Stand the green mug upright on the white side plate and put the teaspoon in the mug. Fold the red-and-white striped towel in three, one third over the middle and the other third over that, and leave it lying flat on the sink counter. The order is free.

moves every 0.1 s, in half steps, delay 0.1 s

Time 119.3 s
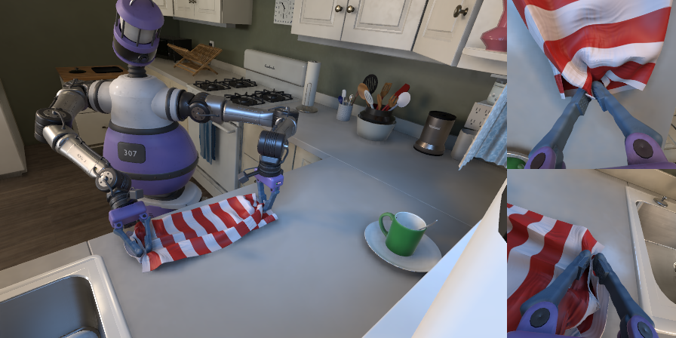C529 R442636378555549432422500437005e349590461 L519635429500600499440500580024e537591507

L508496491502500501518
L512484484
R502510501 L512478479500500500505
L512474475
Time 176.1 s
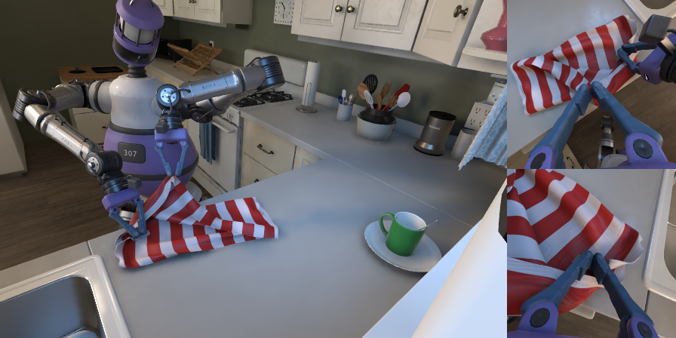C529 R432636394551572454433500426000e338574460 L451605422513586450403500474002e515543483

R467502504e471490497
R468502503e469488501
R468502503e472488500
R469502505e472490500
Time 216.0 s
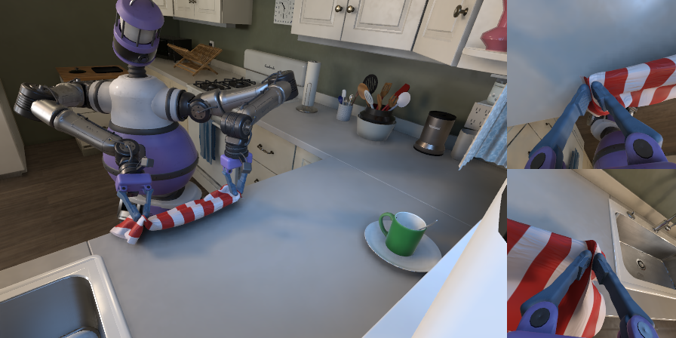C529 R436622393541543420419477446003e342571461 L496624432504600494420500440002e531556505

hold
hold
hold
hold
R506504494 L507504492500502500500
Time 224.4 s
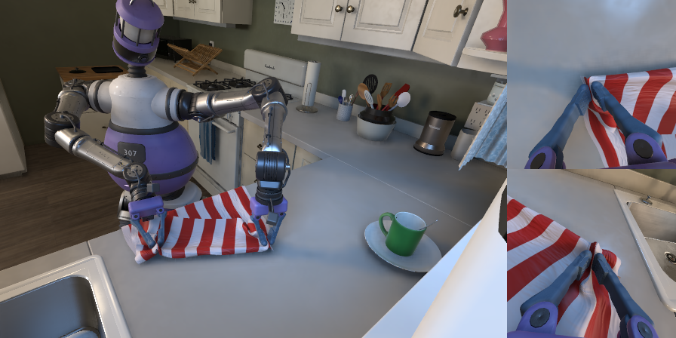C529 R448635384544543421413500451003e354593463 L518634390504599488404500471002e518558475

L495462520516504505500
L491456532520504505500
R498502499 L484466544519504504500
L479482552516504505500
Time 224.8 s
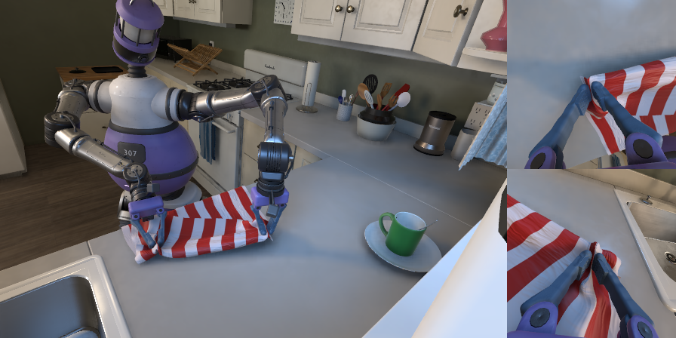C529 R448635384544543421413500451003e354593463 L516625397500600501403500474002e517555476

L479494557514504504500
L478498559512502503500
L478504559510502503500
L481510553
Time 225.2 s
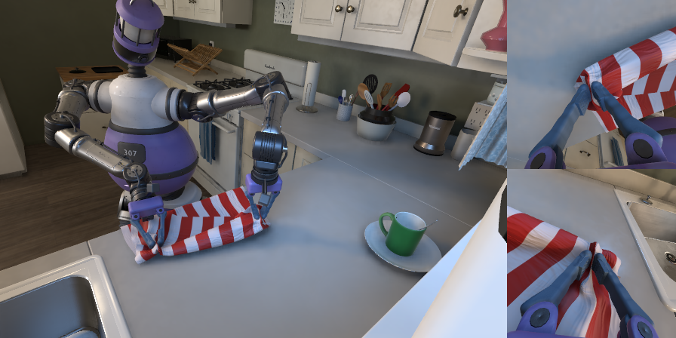C529 R447635384544543421413500451003e354593462 L511624410498600509403500477002e522555483

L489526540497498498500
L498540524487496495500
L504546509480492495500
L507542495478490494500
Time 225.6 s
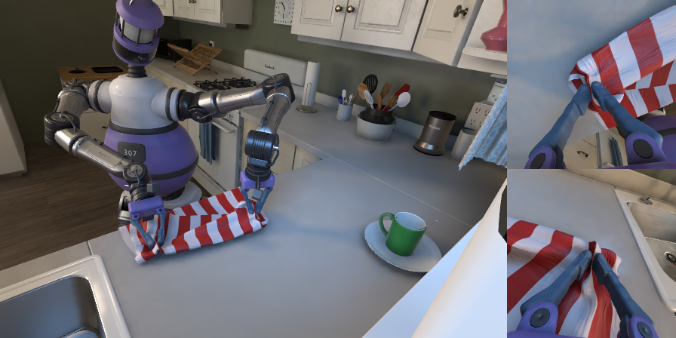C529 R448635384544543421413500451003e354593462 L510632416500600500404500473002e528560492

L508532491482490494500
L505520491489492496500
L503510495494496499500
hold
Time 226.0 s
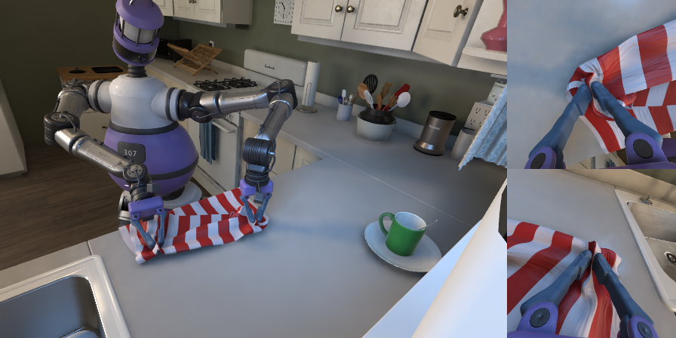C529 R448635384544543421413500451003e354593462 L511636414503600491405500468002e530563495

hold
hold
R500500500 L498488499497500498500
R500496500 L495470497492500498500
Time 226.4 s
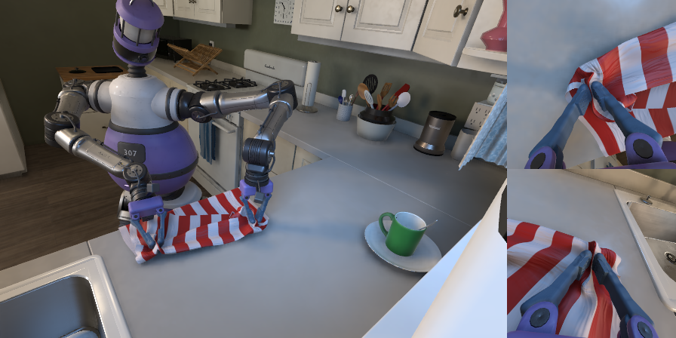C529 R448635384544543421413500451003e354593462 L510634414504599488405500468002e531563495

R499492502498500499500 L490446494487500495500
R500490504 L486428492483500493500
R501488505 L483422493481500493500
R502488504 L485424489482500494500
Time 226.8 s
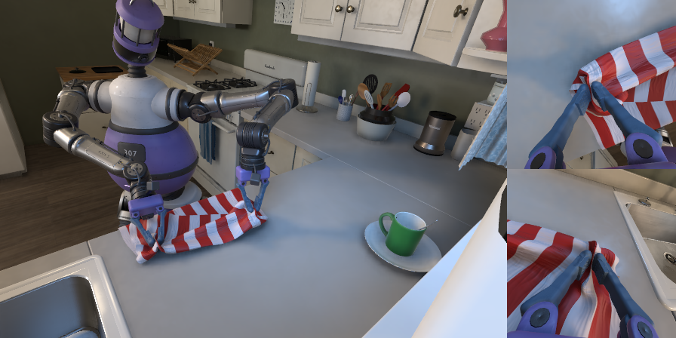C529 R448633384544542421413500451003e353592462 L508621413508597477405500468002e532562500

R501488505 L490432481484502495500
R500492507498502499500 L495446469486506496500
R500496507500504500500 L509488457495510497500
L523530449504514500500
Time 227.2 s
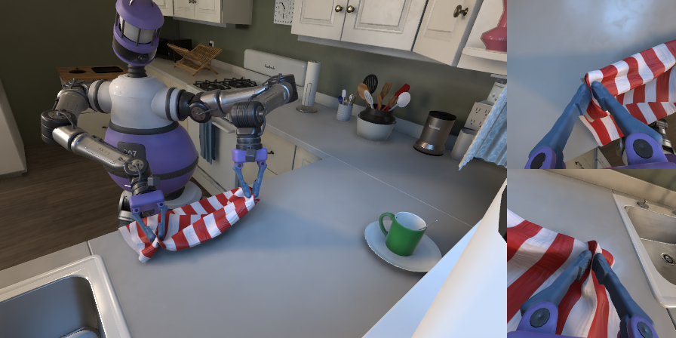C529 R448631386543542420412500452003e352591462 L507611406510594468404500472002e530557499

R502502501 L529550445510514503500
R499504502 L528550447510514503500
R500504504500502500500 L525548452508514502500
R501506505502504501500 L523548456509514501500
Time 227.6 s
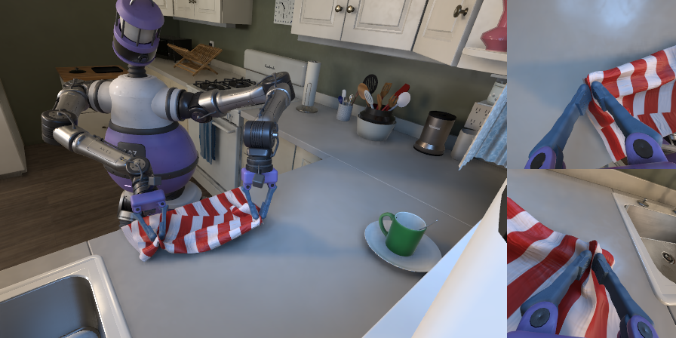C529 R448632387542542420411500454003e353591462 L514623394504597476401500483002e524556487

R504508505 L522546462509512501500
R503510502 L519544467509510501500
R502512504 L517540471509510501500
R502512504e502518501 L516538472509510501500
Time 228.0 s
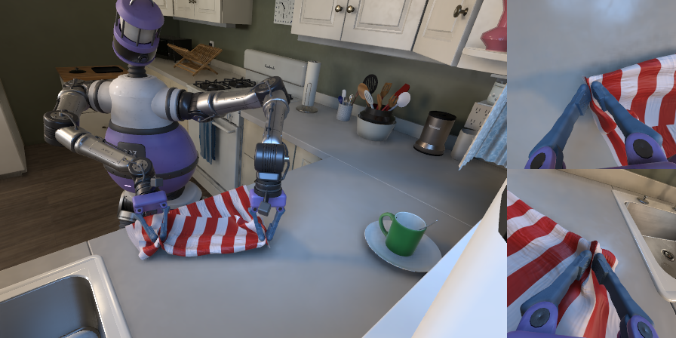C529 R448634387541543420411500454003e354592462 L518632387502599483400500492002e518559475

R503510502e501520503 L514532480506508501500
R502506501e502514501 L510524487504504500500
Re503508499 L507512492
hold
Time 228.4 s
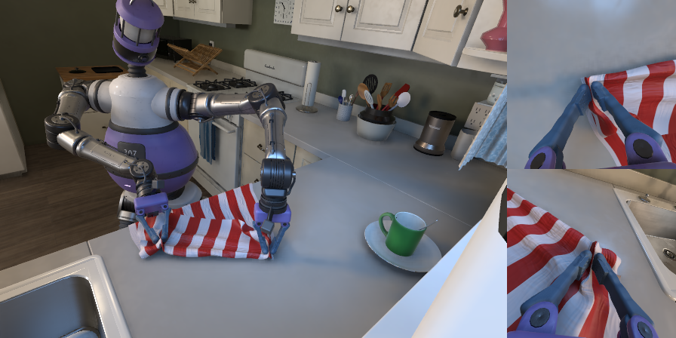C529 R449635388541543420411500454003e354595463 L520636384501599486400500495002e515563469

hold
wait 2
L502502501500500500510
L503502499500500500506
R501502498 L504502500500500500517
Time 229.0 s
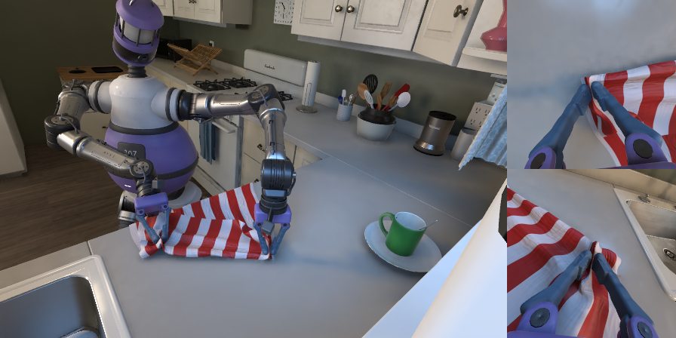C529 R449635388541543420411500454003e354595463 L520636384501599486400500495012e515563469

L506498501
R500502500 L509496501500500500520
L510496499
L507496500500500500527
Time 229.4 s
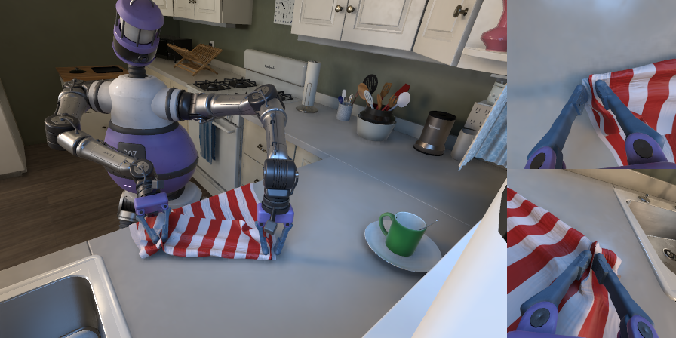C529 R449635388541543420411500454003e354595463 L522636384501599486400500495039e515563470

L506488501
L506478501500500500503
L500460500
L489444498
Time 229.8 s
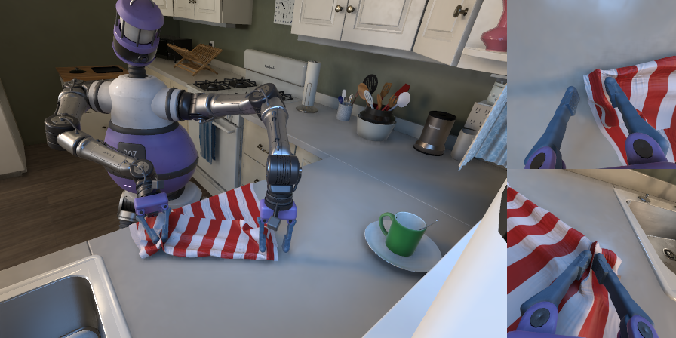C529 R449635388541543420411500454003e354595463 L522631384501599486400500495044e516561471

L461440496
L433446496
L418452494
L412458496
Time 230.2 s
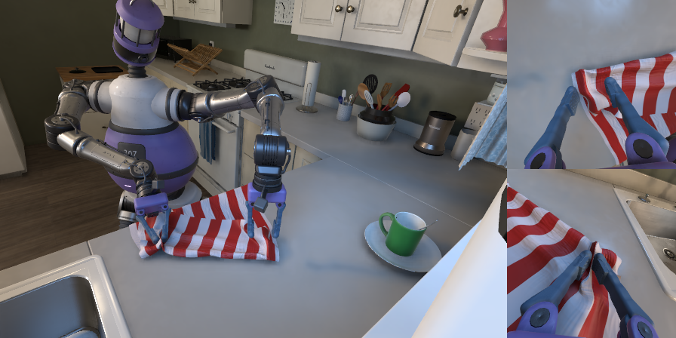C529 R449635388541543420411500454003e354595463 L510618383501599486400500495044e512554471

L405470496502502501500
L403482497
L403496497500504500500
L404504498
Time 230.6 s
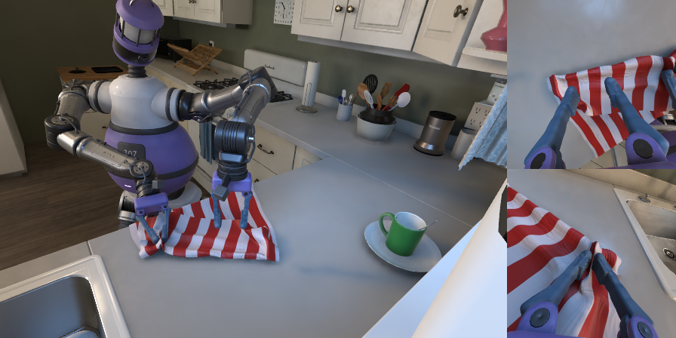C529 R449635388541543420411500454003e354595463 L486614383501599486400500497044e506549468

L424508500500504500500
L447506499
L475504499
L491502499
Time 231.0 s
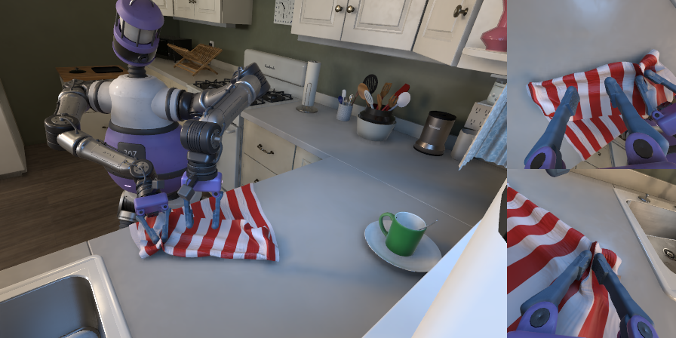C529 R449635388541543420411500454003e354595463 L476615382501599486400501498044e501547465

L500502500
hold
hold
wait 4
L499514497497500501500
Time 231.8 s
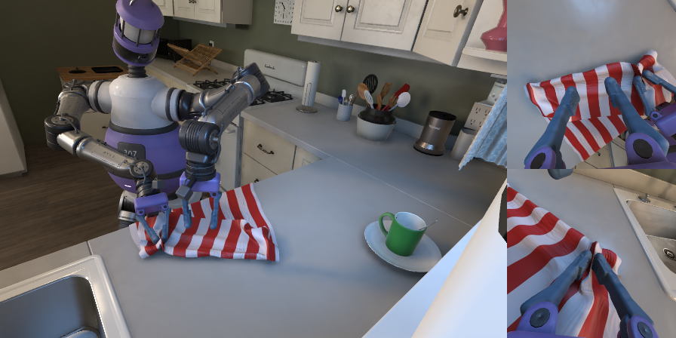C529 R449635388541543420411500454003e354595463 L476615382501599486400500498044e501547465

L496528495495500501500
L492548491491500499500
L488560489488500500500
L487564490488500500500
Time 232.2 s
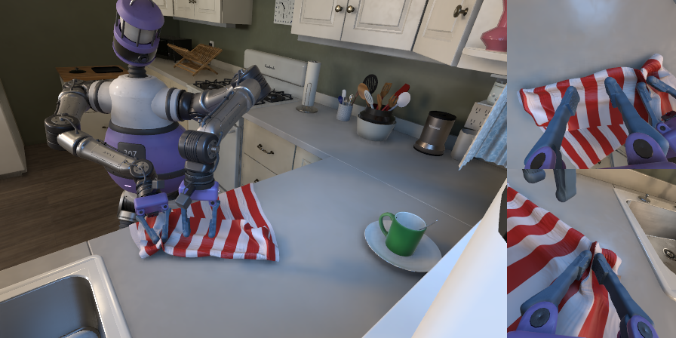C529 R449635388541543420411500454003e354595463 L474626381500598479400500498044e502550464

L492560491491500499500
L494548494
L497538498e495508493
L500526500e496504495
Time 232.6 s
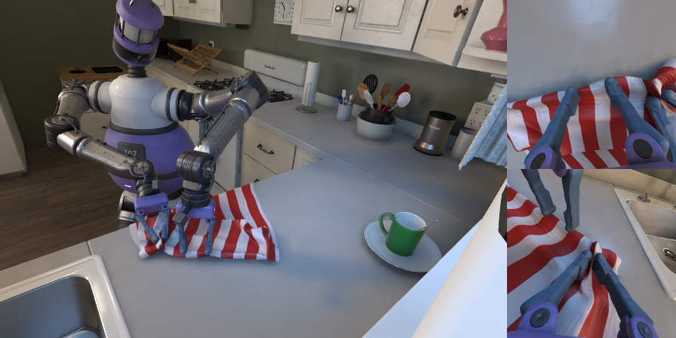C529 R449635388541543420411500454003e354595463 L473635380501597476400500498044e501553462

L500518500e499504497
L501510498499500502503e501504498
L501506498499500502503
L503508499500500500497
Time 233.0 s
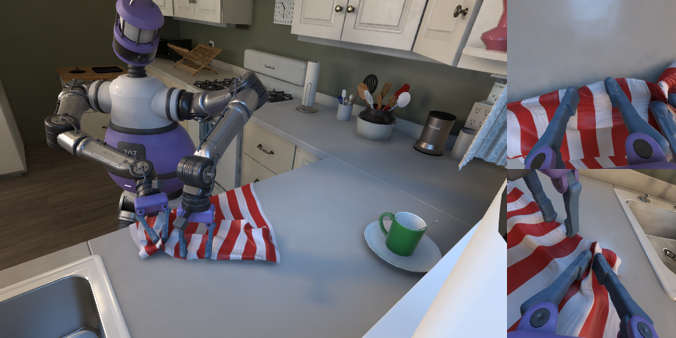C529 R449635388541543420411500454003e354595463 L473637380500597475400500498042e501553461

hold
hold
hold
L500508500502500501490
L500508500500500500490
